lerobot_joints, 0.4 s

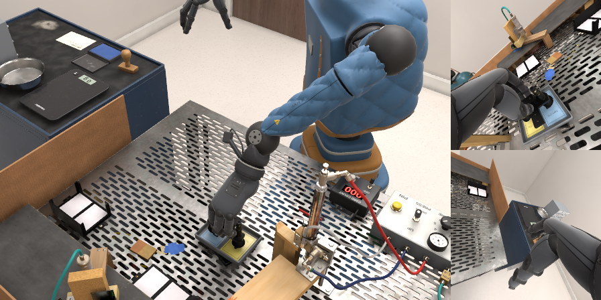R joints 131 7 -87 95 -96 92 -93, 503 52 292, 0 0 -100, 100 0 0, 96, tips 17 -13 122, 29 106 123, 6 107 125, -18 107 121. L joints -14 130 -12 104 70 -34 93, 520 571 76, 0 0 -100, -71 -71 0, 13, tips 16 -31 123, 25 -61 125, 6 -61 125, -13 -55 121. Torso joints 249. Camera 610 1221 905, -10 -73 -68, -99 13 1
{"right_j1.pos": 130.7, "right_j2.pos": 7.3, "right_j3.pos": -87.5, "right_j4.pos": 95.1, "right_j5.pos": -96.5, "right_j6.pos": 92.3, "right_j7.pos": -92.5, "right_grip.pos": 100, "right_thumb_x.pos": 16.8, "right_thumb_y.pos": -12.7, "right_thumb_z.pos": 121.9, "right_index_x.pos": 29.1, "right_index_y.pos": 106.0, "right_index_z.pos": 123.5, "right_middle_x.pos": 5.6, "right_middle_y.pos": 107.0, "right_middle_z.pos": 124.6, "right_ring_x.pos": -18.0, "right_ring_y.pos": 106.8, "right_ring_z.pos": 121.1, "left_j1.pos": -14.4, "left_j2.pos": 129.6, "left_j3.pos": -11.7, "left_j4.pos": 103.9, "left_j5.pos": 70.4, "left_j6.pos": -34.0, "left_j7.pos": 93.2, "left_grip.pos": 13, "left_thumb_x.pos": 16.5, "left_thumb_y.pos": -31.4, "left_thumb_z.pos": 122.8, "left_index_x.pos": 24.7, "left_index_y.pos": -60.7, "left_index_z.pos": 124.7, "left_middle_x.pos": 5.6, "left_middle_y.pos": -60.6, "left_middle_z.pos": 125.1, "left_ring_x.pos": -13.3, "left_ring_y.pos": -55.0, "left_ring_z.pos": 121.3, "t1.pos": 248.9}

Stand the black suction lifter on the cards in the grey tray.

{"right_j1.pos": 130.7, "right_j2.pos": 7.3, "right_j3.pos": -87.5, "right_j4.pos": 95.1, "right_j5.pos": -96.5, "right_j6.pos": 92.3, "right_j7.pos": -92.5, "right_grip.pos": 100, "right_thumb_x.pos": 16.8, "right_thumb_y.pos": -12.7, "right_thumb_z.pos": 121.9, "right_index_x.pos": 29.1, "right_index_y.pos": 105.9, "right_index_z.pos": 123.5, "right_middle_x.pos": 5.6, "right_middle_y.pos": 107.0, "right_middle_z.pos": 124.6, "right_ring_x.pos": -18.0, "right_ring_y.pos": 106.8, "right_ring_z.pos": 121.1, "left_j1.pos": -16.2, "left_j2.pos": 128.2, "left_j3.pos": -10.9, "left_j4.pos": 104.0, "left_j5.pos": 67.1, "left_j6.pos": -34.2, "left_j7.pos": 95.7, "left_grip.pos": 0, "left_thumb_x.pos": 20.5, "left_thumb_y.pos": -54.4, "left_thumb_z.pos": 114.8, "left_index_x.pos": 23.7, "left_index_y.pos": -45.7, "left_index_z.pos": 118.7, "left_middle_x.pos": 5.6, "left_middle_y.pos": -49.6, "left_middle_z.pos": 120.1, "left_ring_x.pos": -13.3, "left_ring_y.pos": -54.5, "left_ring_z.pos": 121.2, "t1.pos": 249.0}
